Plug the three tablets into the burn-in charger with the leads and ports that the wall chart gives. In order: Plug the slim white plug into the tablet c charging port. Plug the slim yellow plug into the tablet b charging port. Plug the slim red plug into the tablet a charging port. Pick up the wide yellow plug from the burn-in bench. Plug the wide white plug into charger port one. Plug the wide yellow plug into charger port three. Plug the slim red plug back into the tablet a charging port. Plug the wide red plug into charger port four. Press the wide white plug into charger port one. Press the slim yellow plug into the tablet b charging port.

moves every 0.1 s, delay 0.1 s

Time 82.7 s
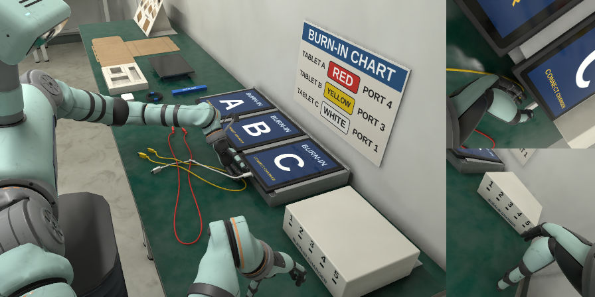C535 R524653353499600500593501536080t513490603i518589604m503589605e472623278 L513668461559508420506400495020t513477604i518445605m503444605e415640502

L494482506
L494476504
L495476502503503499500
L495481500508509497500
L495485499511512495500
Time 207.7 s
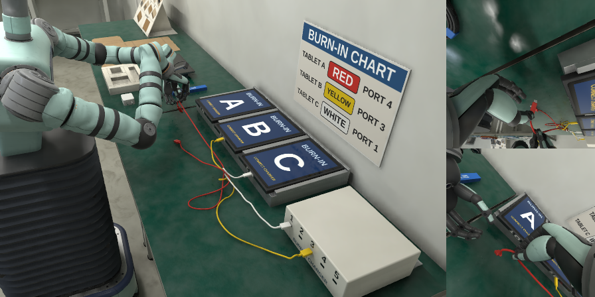C535 R462651544495600498592505538000t511536605i514544606m504542606e439642471 L456661565551510415544412516025t513480604i518442605m503441605e370635614

hold
hold
hold
R498498498500503500500e502497500 L500499497499499501500t500502500i500497500m500498500
R498497498500506500500e503495501 L500500495497499502500
R499497498500508500500e505493503 L499501493496498502500
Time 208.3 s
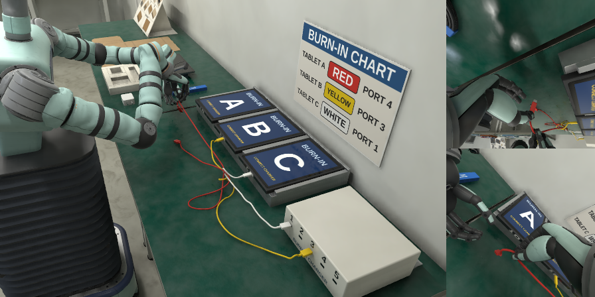C535 R462651544495600498593505535000t511536605i514544606m504542606e440641471 L456661564552510415545413518027t513480604i518441605m503441605e370635614

R499498499500510500500e505492503 L499502492495497503500
R498498499500512500500e504491504 L499502491494497504500
R497498498500514500500e504491505 L498502490493497505500
R497498497500514499500e504491506 L498503490493497505500e501503498
R497497498500514499500e505489505 L499503490493497504500
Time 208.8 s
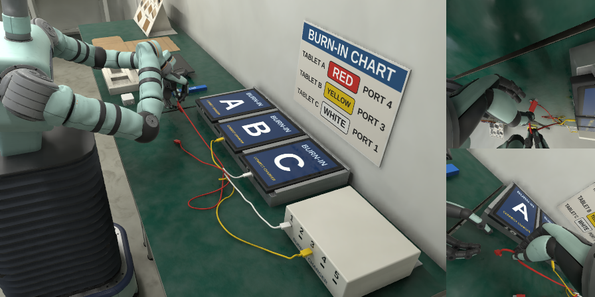C535 R461651544495600499599505514000t511536605i514544606m504542606e442637473 L455663560556504417550419530030t513482604i518439605m503440605e370638612

R498497498500513500500e508485504 L499503491494497504500e501502498
R498498498500512501500e511482502 L498503491495497504500
R498498498501509500500e510482501 L499502492496497503500
R499498498501507500500 L499500494496498502500e501501498
L499499497
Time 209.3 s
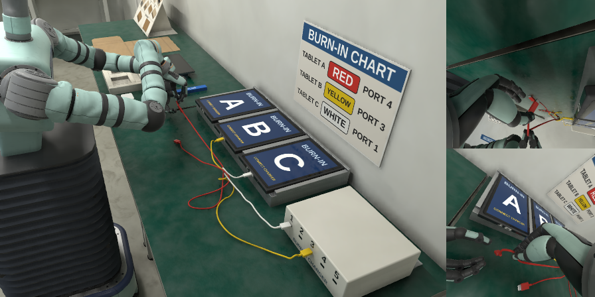C535 R460651544496600501600504492000t511536605i514544606m504542606e446629475 L455665556560500420554426541030t513482604i518439605m503440605e369640611

R498497498500501500500
hold
hold
hold
hold
R498498499
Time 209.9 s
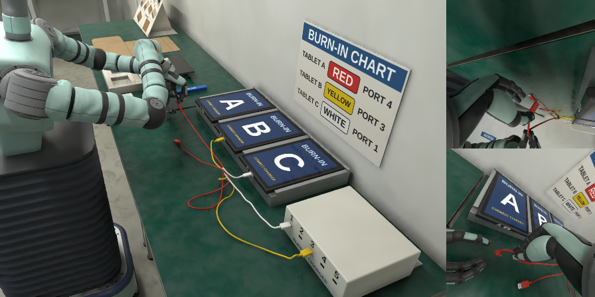C535 R460651543495600501599505490000t511536605i514544606m504542606e447627475 L455665556561499420554427542030t513482604i518439605m503440605e369639611

R497498499
hold
hold
hold
hold
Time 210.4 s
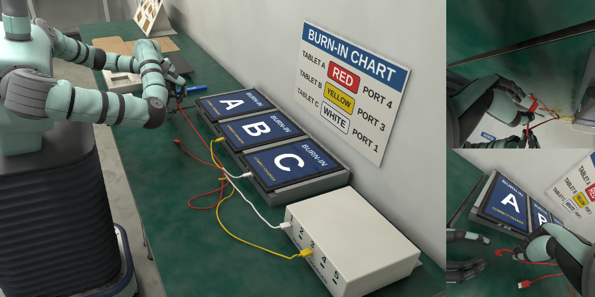C535 R460651544495600501599505490000t511536605i514544606m504542606e447627475 L455665556561499420554427542030t513482604i518439605m503440605e369639611

L501499495
L504499492
L506498489
L506497488e511498497
L505498489
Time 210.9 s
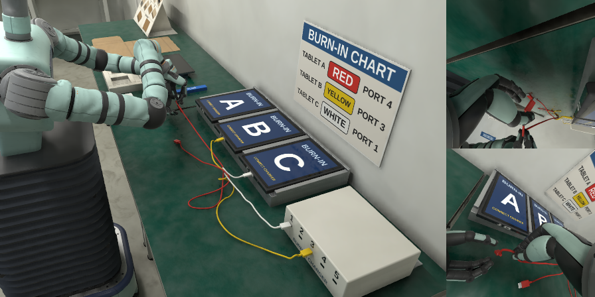C535 R460651544495600501599505490000t511536605i514544606m504542606e447627475 L457665552560499420554427542030t513482604i518439605m503440605e372640610

L504498491
L502498495
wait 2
Lt500497500i500502500m500502500
Lt500495500i500504500m500504500
Lt500495500
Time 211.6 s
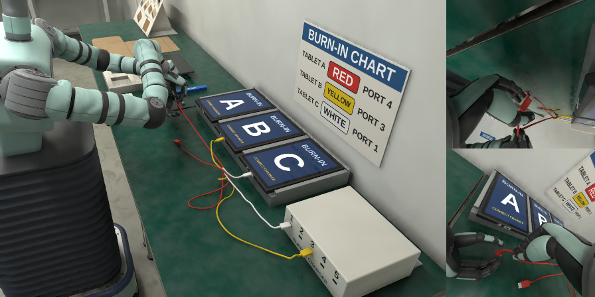C535 R460651544495600501599505490000t511536605i514544606m504542606e448626475 L459665549560499420554427542028t513480604i518440605m503440605e374639609

Lt500496500i500504500m500504500
Lt500496500i500504500m500504500
Li500504500m500504500
Lt500497500i500504500m500504500
Lt500496500i500504500m500504500
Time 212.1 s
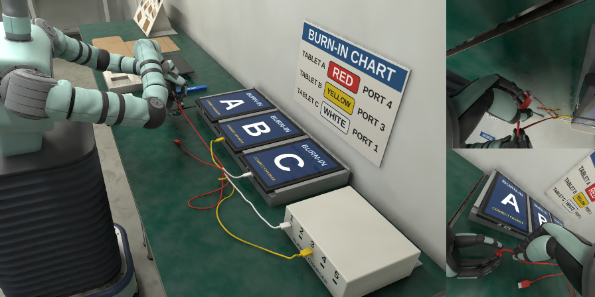C535 R460651544495600501599505490000t511536605i514544606m504542606e448626475 L459665549561499420554427542016t513475604i518446605m503446605e374639609

Lt500496500i500504500m500504500
Lt500496500i500504500m500504500
Lt500496500i500504500m500504500
Lt500499500i500505500m500504500
Lt500501500i500499500m500505500
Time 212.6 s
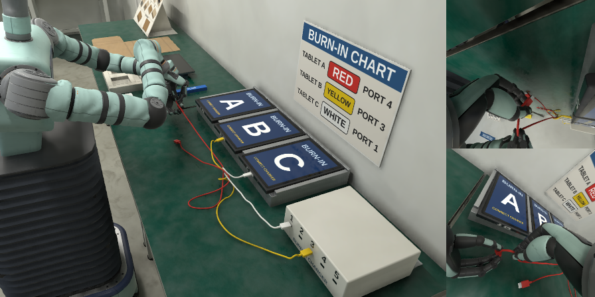C535 R460651544495600501599505490000t511536605i514544606m504542606e448626475 L459665550561499420554427542006t513470605i518451606m504453605e374639609

Lm500505500
Lt500495499i500504499m500500499
Lt501487496i499509497m500501498
Lt501481493i499513495m500503497
Lt502481492i499513495m500505497
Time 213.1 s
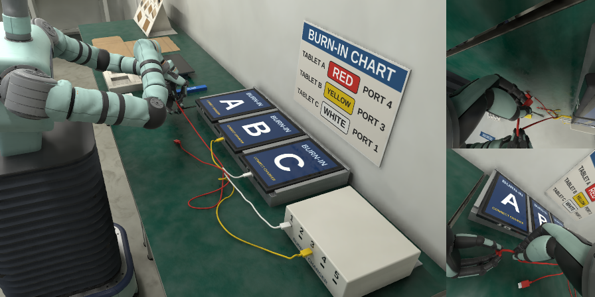C535 R460651544495600501599505490000t511536605i514544606m504542606e448626475 L459665550561499420554427542003t513470605i518452605m503455605e374639609

hold
Lm501506497
Lt502483493
hold
hold
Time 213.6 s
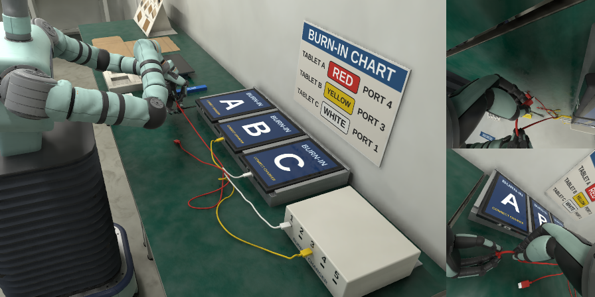C535 R460651544495600501599505490000t511536605i514544606m504542606e448626475 L459665550561499420554427542001t513468604i518454605m504455604e374639609

hold
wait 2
Rt503516494i502488496m500495497
R498496499t502504498i503498499m499503499e503493500
R498493499t501489499i502511500m499514500
R499491498t501485499i502515500e506488500
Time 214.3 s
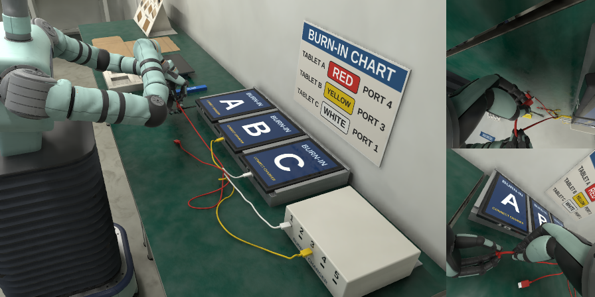C535 R460650544496600501599504490000t512535605i516544606m504545606e448625475 L459665550561499420554427542001t513468604i518454605m504455604e374639609

R499491497t501483498i502517499m500514499
R500492496t500489499i501509499m500507499e505489497
R500492494500499500500t500496500i501502500
R499493493500497500500t500500501i500499500e505495493 L500498498
R499494491501494500500e507498489 L501499498502500498500
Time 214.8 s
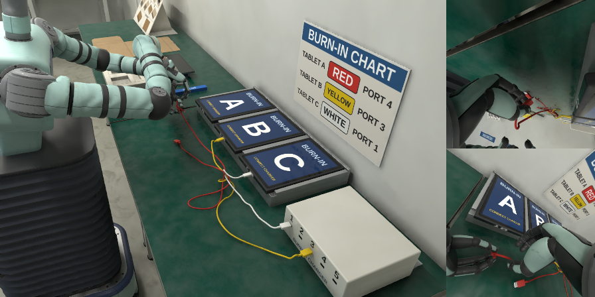C535 R460647542496600501600504491028t513519604i518560605m503559605e452618473 L459665549560499420554427542001t513468604i518454605m504455604e374639609

R500494490501492500500e507499486 L502500498504500495500
R500495488501491500500e506500483 L502500498505499493500
R499497486501490500500e506502480 L502500498506499492500
R499499484501490500500e506503477 L503500499507500492500
R500501483501489500500e506505475 L505500499507500491500
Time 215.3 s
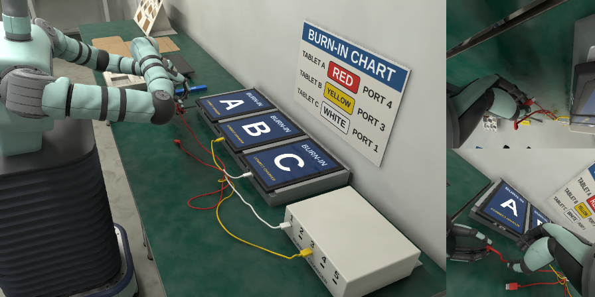C535 R460645536496600502600504508027t513520605i518559605m503559605e456617465 L461666549561499421545418536001t513468604i518454605m504455604e374640609

R501502483502489500500 L506501498508499490500
R501504482502489500500 L506502498508499489500
R500505482501489500500 L506500498509499489500
R498506482501489500500 L506500498509499489500
R498507481501489500500 L506501499509499489500t503482493
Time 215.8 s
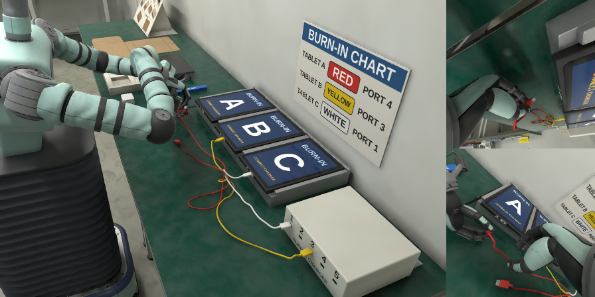C535 R460648526496600504595503532027t513520605i518559605m503559605e456624447 L465667549562499421525405521001t513468604i518454605m504455604e373641608

R499509481501489500500 L505501499509499489500
R500510483501490500500 L505501498509499489500
R500510485501490500500 L505500498508499489500
R499510487501490500500 L505500499508499490500
R499509488501491500500 L505500499507499490500
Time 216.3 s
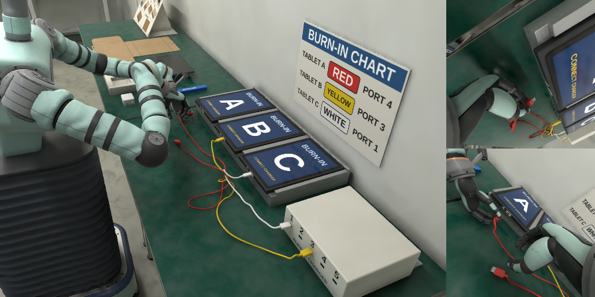C535 R460654518495600505587502549027t513520605i518559605m503559605e454630436 L468668549562499422506400507001t513468604i518454605m504455604e372643607

R500510489501492500500 L504500499506500491500
R499510491501492500500 L504500499506499492500
R499509493501493500500 L503500499506499493500
R499507494501494500500 L502499499504500495500
R499503497 L501499499502500497500
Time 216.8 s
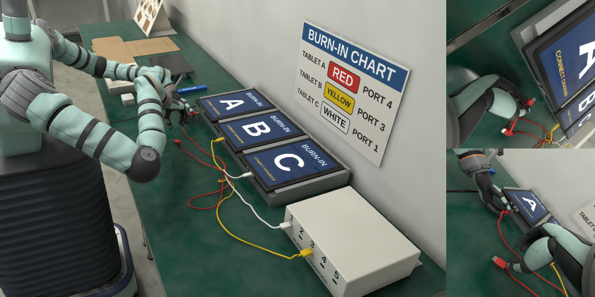C535 R461660514494600506579501561027t513520605i518559605m503559605e450634425 L471669548563498422491401495001t513468604i518454605m504455604e372645605

R499500499
hold
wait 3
R500499500
hold
hold
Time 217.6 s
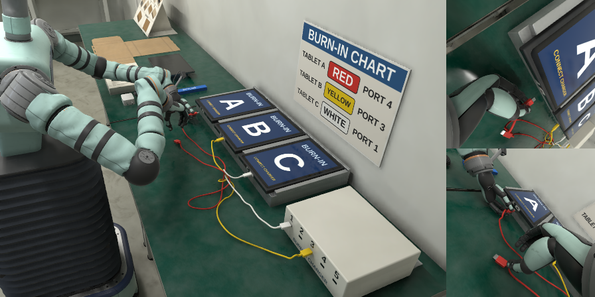C535 R461661513494600507578501563027t513520605i518559605m503559605e449635424 L471669548563498422489401494001t513468604i518454605m504455604e372646605

R499499500
hold
Lt504483493m500505498
L499498500501500500500
L500498500503500501500
L501497501504500502500
L502497502504499503500
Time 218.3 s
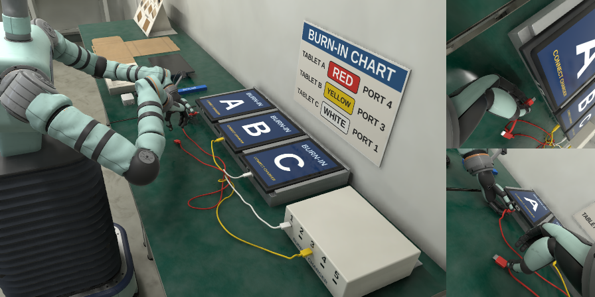C535 R461661513494600507578501563027t513520605i518559605m503559605e449635424 L472669549563500422490401492001t514468604i518454605m504455605e372645605

L503497502505499503500
L502497502506500502500
L502497501505500502500
L502497501504500502500
L501498501503500502500
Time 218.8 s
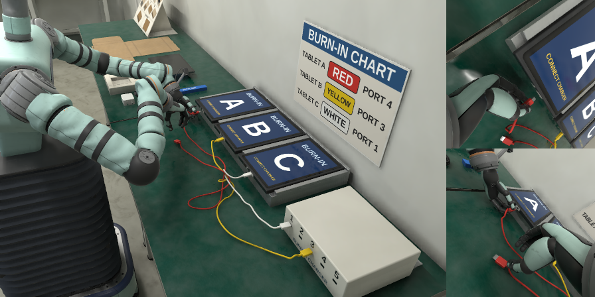C535 R461661513494600507578501563027t513520605i518559605m503559605e449635424 L473669550563510423494402483001t514468604i518454605m504455605e376642606

hold
hold
hold
L501498500
L502498500t502483493i499512494
L502498500
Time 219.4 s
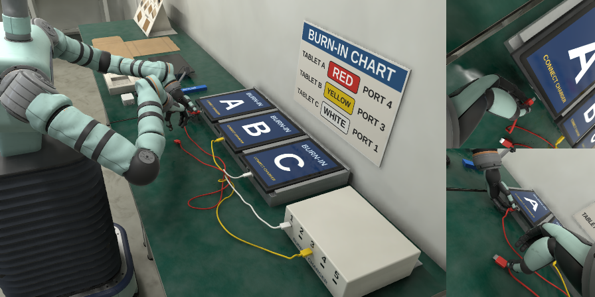C535 R461661513494600507578501563027t513520605i518559605m503559605e449635424 L474669550563513423496402480001t514468604i518454605m504455605e377640606

L502498501
L502498501
L502499501
L502499501
L502498501
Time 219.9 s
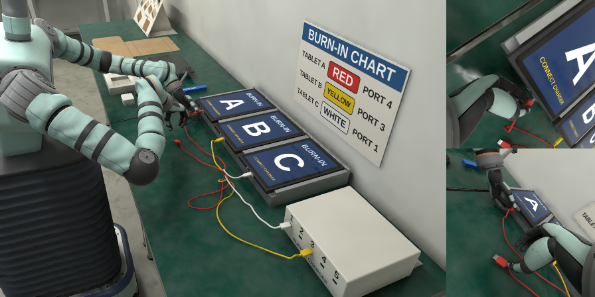C535 R461661513494600507578501563027t513520605i518559605m503559605e449635424 L475669551563513423496402480001t513468604i519455604m504454605e378640606

L502498501
hold
Li497511496m500507497
hold
hold
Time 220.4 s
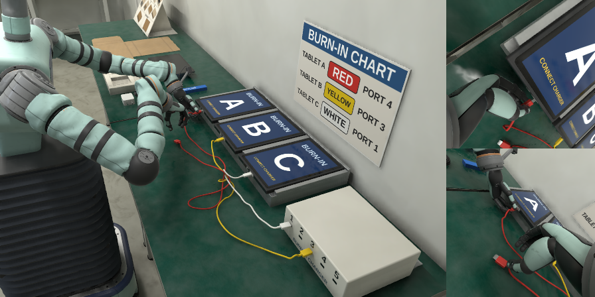C535 R461661513494600507578501563027t513520605i518559605m503559605e449635424 L476669551563513423496402480001t512468604i519455604m504454605e379640606

L500498499
L498498498
L497498498
L496498498
L497498498
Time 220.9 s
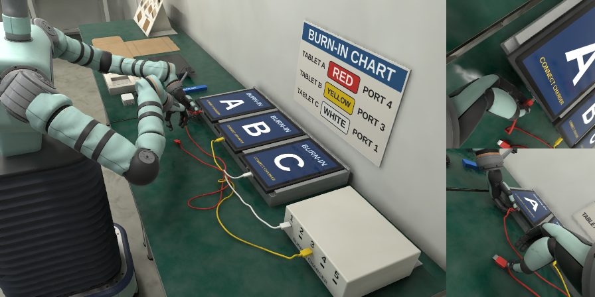C535 R461661513494600507578501563027t513520605i518559605m503559605e449635424 L475669551563513423496402480001t513468604i516454605m503455605e378640606

hold
hold
hold
Lt504475488i500518491m501508495
L498498500t505470484i500521488m501510494
L498498501t505469483i499522488m500511494
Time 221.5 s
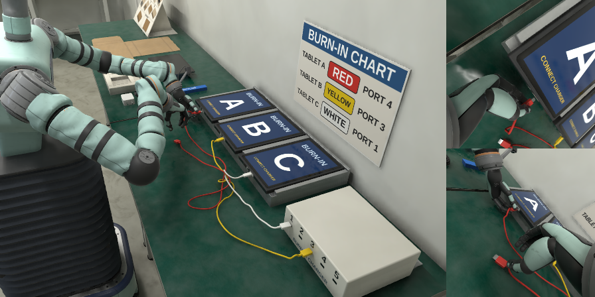C535 R461661513494600507578501563027t513520605i518559605m503559605e449635424 L475669550563513423496402480001t513468604i517454605m504455605e378640606

hold
hold
hold
hold
hold
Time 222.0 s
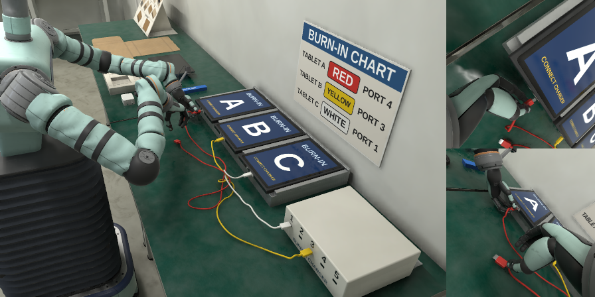C535 R461661513494600507578501563027t513520605i518559605m503559605e449635424 L475669551563513423496402480000t514468604i518455605m501457604e378640606

hold
L499498499503500502500t503476489i498517492m503506497
L499498499506500504500t502478490i498515492m503505497
L499497499508500505500t502476489i498516493m502506497
L500496496508501504500e511497495
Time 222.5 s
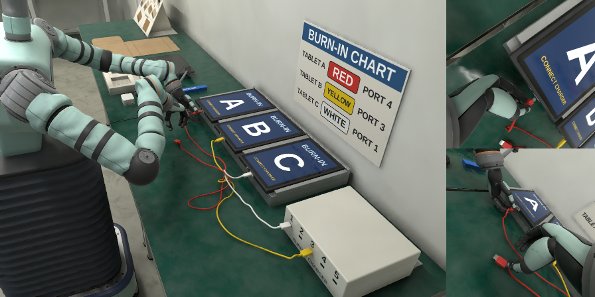C535 R461661513494600507578501563027t513520605i518559605m503559605e449635424 L475669551562518424499403476000t514468604i518454605m503456604e379639606

L503493490508502503500e508529468
L500496497507500504500t503475488i497517492m501508496e501555443
L497502506504498504500t503472485i497519490m501509495e497540455
Lt504469483i497521489m501510494
Lt505468482i497522488m501511494
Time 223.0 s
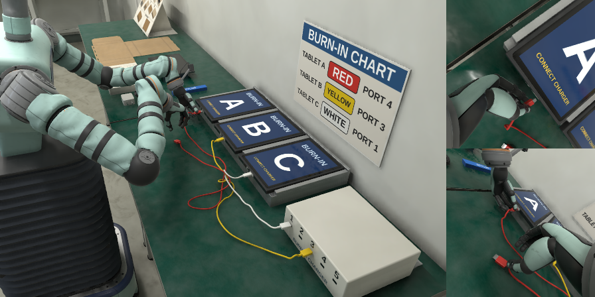C535 R461661513494600507578501563027t513520605i518559605m503559605e449635424 L475668550560532426506407464000t513468604i519455605m503456605e381652591

L499499501t505468482
hold
Lt504468482
L499498500t503474487i498519491m503508496
L499498501t503476489i498517492m503507497
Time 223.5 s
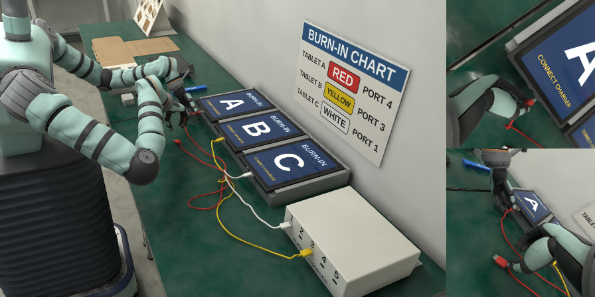C535 R461661513494600507578501563027t513520605i518559605m503559605e449635424 L475669551560532427506407464000t513467604i518454605m501456604e381653590

hold
hold
hold
L499499500498500499500
L499499500495499498500t502475488i499519491m501510495
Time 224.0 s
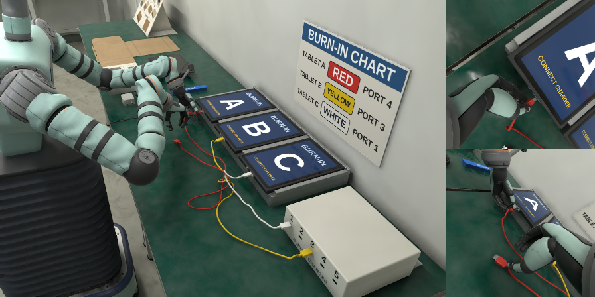C535 R461661513494600507578501563027t513520605i518559605m503559605e449635424 L475669551560532427506407464000t514467604i518454606m503455606e381653590

L500499501t503474487
L501499501499500499500
L501498501t503473486i499520490
L501498501t504472486
L502498501t504471484i499521489m499511494
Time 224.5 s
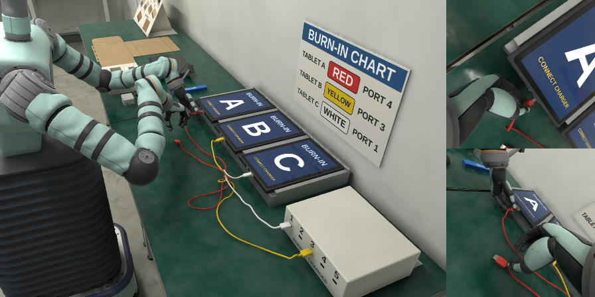C535 R461661513494600507578501563027t513520605i518559605m503559605e449635424 L475669551561528426505405468000t513467604i518454606m505455606e380654590

L502497501t505468482i498523488m499513493
L502497501t505467481
hold
Lt506468481i498524487
hold
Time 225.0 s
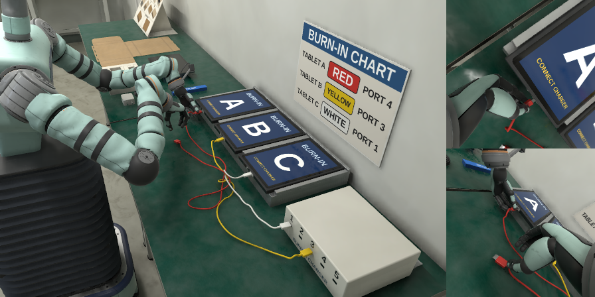C535 R461661513494600507578501563027t513520605i518559605m503559605e449635424 L476668552561528426504405468000t512467604i517454606m502455606e381653590

hold
L502499501497500499500
L503499501495500498500
L503499501
hold
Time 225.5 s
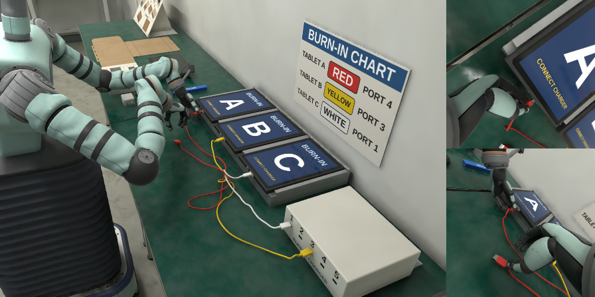C535 R461661513494600507578500563027t513520605i518559605m503559605e449635424 L476669552561524424503404472000t511467604i518454606m502455606e380654589

L504498501
L505498501t508468481
L504498501500499499500
hold
hold
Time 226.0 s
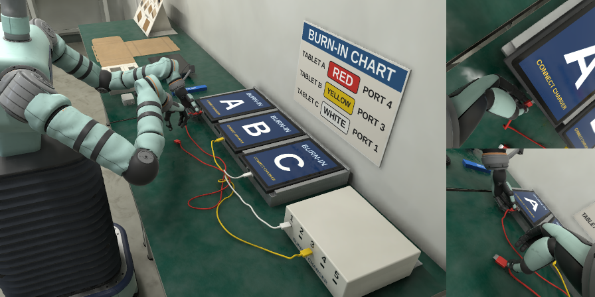C535 R461661513494600507578500563027t513520605i518559605m503559605e449635424 L476669552561523424503404472000t510466604i518454606m502454606e380654589

L504497500
L504496500
L504495500t510468482i498524487m503515492
L504494500
L505495500t507469482i498524487m503513493
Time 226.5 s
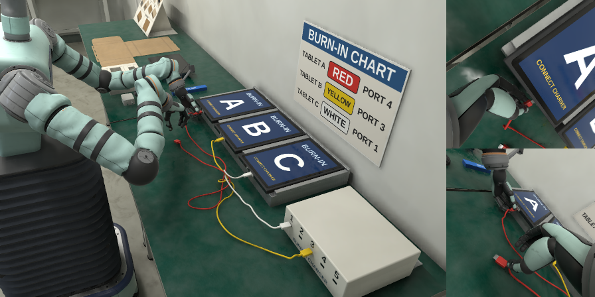C535 R461661513494600507578501563027t513520605i518559605m503559605e449635424 L476669552561523425503404472000t510466604i518454606m501454606e380654589

hold
L504497501
hold
hold
L503498501
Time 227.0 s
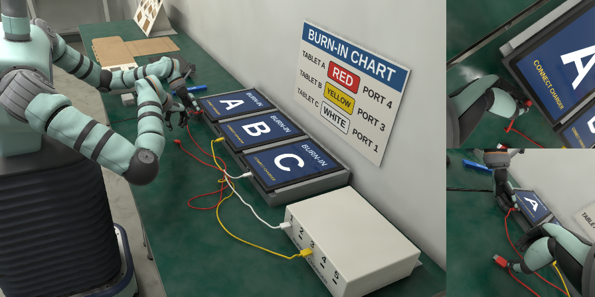C535 R461661513494600507578501563027t513520605i518559605m503559605e449635424 L477668552561523425503404473000t511466604i517453606m502455606e381653589

L504499501
L505498502
L505497502
hold
hold
L505498502
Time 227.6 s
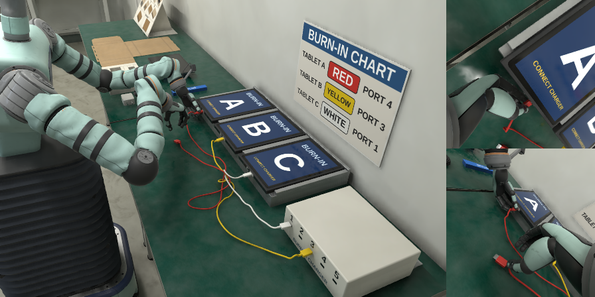C535 R460661513494600507578500563027t513520605i518559605m503559605e449635424 L478668552561523424503404473000t510466604i517453606m502454606e381653589

L506498502
L506497502
L506497502
hold
hold
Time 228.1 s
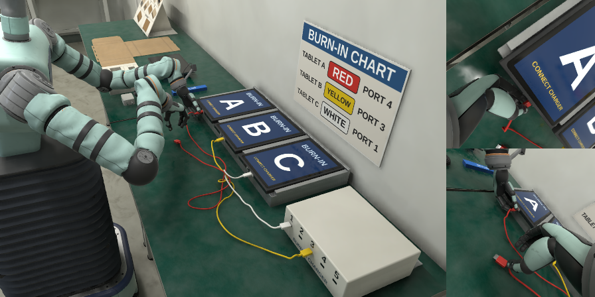C535 R460661513494600507578500563027t513520605i518559605m503559605e449635424 L478668552561523424503404473000t508466603i517453606m502454606e382653589

L504497501
L502497501
L500497500500500499500
L499497499
L498498499
L498498499
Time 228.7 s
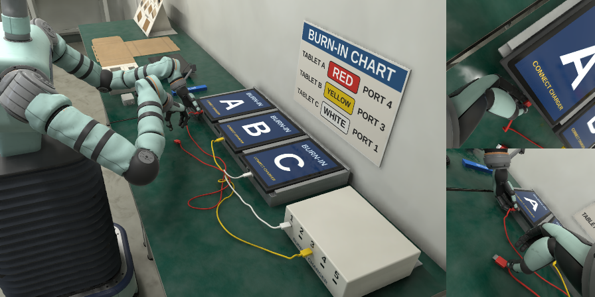C535 R461661513494600507578501563027t513520605i518559605m503559605e449635424 L478668552561523424503404473000t509466604i517453606m502454606e381654589

L497497498
hold
hold
Rt500501499i500499500m500499500 Lt504475488i499519491m502510495
R498499500499500499500t500505499i500498500 Lt501491497i500507498m501503499
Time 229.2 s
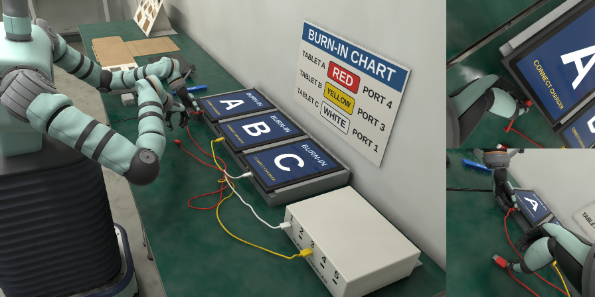C535 R461661513494600507578501563027t513520605i518559605m503559605e449635424 L477668552562523425503404473000t511466604i518453606m502454606e380654589

R498501500498501499500t500501500i500499500 L497498499t500501500i500499500m500499500
R498502500498501499500t500504500i500499500 L496498501t500501500m499499500
R498502500498501499500t500499500 L494498504t500502499i500499499m499498499
R498502500497501499500 L491498508t499502499i500498499m500498499
R499503500496501499500t500498500 L489498513t500505499i500495499m500494499
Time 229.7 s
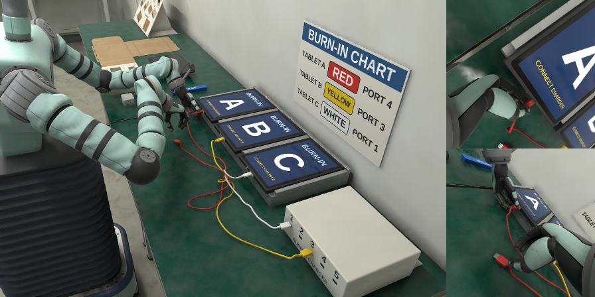C535 R460662513496600503579502561022t513523604i518557605m503558605e449635426 L476668553561523425502404473005t511469604i518451606m502452606e378654591

R499504501496501499500 L488497516t501509501i500492500m501491500
R499505501496502498500i500501500 L488493515t501507501i500495500m501493500
R499506500496502498500 L488489512t501504501m501497500
R498507500496501499500 L486485512502500501500e494495510
R498507500496501499500 L485483512504500502500
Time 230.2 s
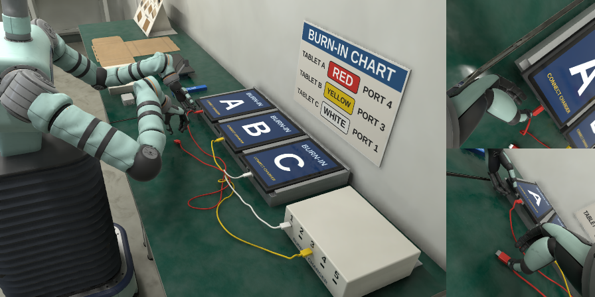C535 R460666514498600496580504559024t513522604i518558605m503558605e449636429 L470666560562523425502404473020t512477604i518444606m503444606e373653596

R498505500497501499500 L488486509504500502500
R499502499498501499500 L491489507503500501500
R500502499498501499500 L493491506502501501500e500498503
R500502500 L497486496503504499500e504472525
R499502500499500499500 L495488498503502500500e500419562
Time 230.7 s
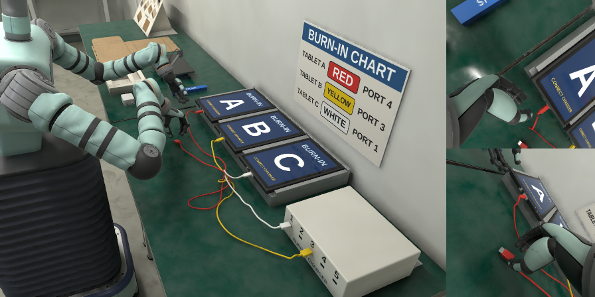C535 R460669514499600490582506557024t513521604i518558605m503558605e449637432 L464659565560529426504406466020t512477605i518444606m503444606e371646605

R499504500499500499500 L485491514503499503500e494392565
R499506500499501500500 L477487525503498503500e488408540
R499507499 L478482522504499503500e486441520
R499506499 L480481517504500503500
R499506499 L483483514504500502500
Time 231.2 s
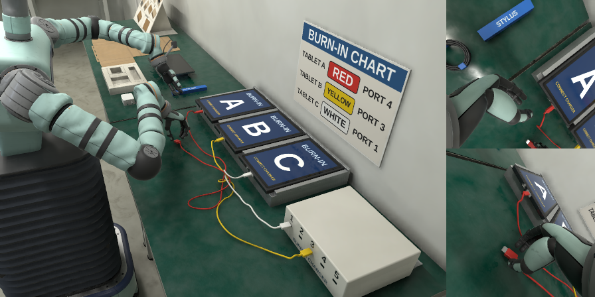C535 R460672514500599489582507557024t513521604i518558605m503558605e448638432 L457653572560536429507409460020t512477605i518444606m503444606e367608625

R499504500 L485484513504501502500
R500503499 L486487512503501502500
R500502499 L487488510503500501500
R499501499 L491491506
hold
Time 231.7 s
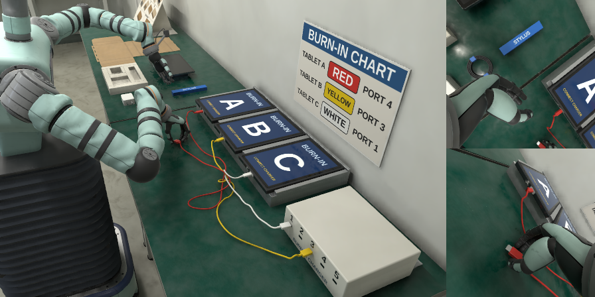C535 R460675514500599489582507557024t513521604i518558605m503558605e447640432 L449646580559542431510412454020t512477605i518444606m503444606e359599628

hold
Ri500499500
hold
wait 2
L500498498
hold
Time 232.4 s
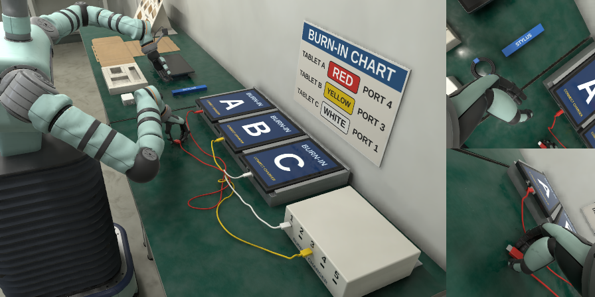C535 R460675514500599489582507557024t513521604i518558605m503558605e447640432 L448645580559543431510412454020t512477605i518444606m503444606e358598628

hold
R500499499496499498500t500501500m500499500
R501499499493499496500m500500501
Rt500507499i500496500m500498500
Rt501512497i500493498m500496499
